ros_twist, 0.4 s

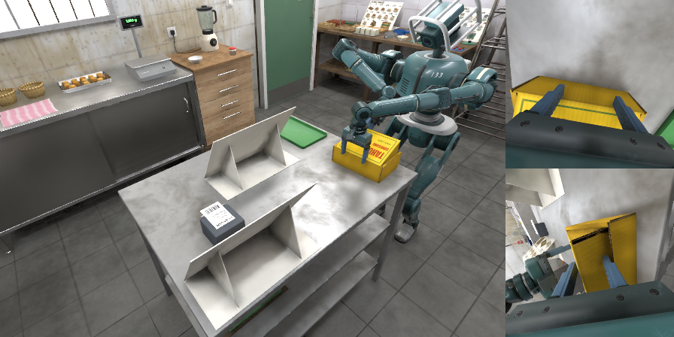R 468 -35 942, 77 6 -64, -64 -5 -77, 47. L 609 18 907, -1 0 -100, 3 -100 0, 90. Base. Camera 1543 588 1634, -46 -65 -60, -79 61 -6

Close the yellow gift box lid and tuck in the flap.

right_twist: {linear: {x: -0.057, y: -0.005, z: -0.027}, angular: {x: -0.03, y: -0.01, z: -0.03}}
right_gripper: {position: 0.052}
left_twist: {linear: {x: 0.000, y: 0.000, z: 0.000}, angular: {x: 0.00, y: 0.00, z: 0.00}}
left_gripper: {position: 0.090}
cmd_vel: {linear: {x: 0.000, y: 0.000}, angular: {z: 0.000}}
